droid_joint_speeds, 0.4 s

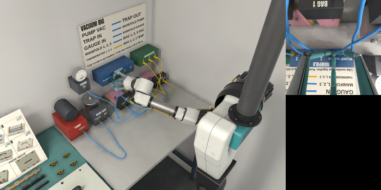R joints 22 14 -24 87 -19 -43 -17, 799 -237 194, 92 -9 -37, 27 84 46, 11, tips 0 -12 198, 10 7 199, -10 7 198. Torso joints 533. Base. Camera -149 555 1101, 51 -57 -64, -74 -67 0

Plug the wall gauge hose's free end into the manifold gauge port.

[0.00, 0.00, 0.00, -0.01, 0.00, 0.00, 0.00, 0.91, 0.000, -0.010, 0.002, 0.016, 0.009, 0.002, -0.014, 0.009, 0.004, 0.000, 0.000, 0.000, 0.000]
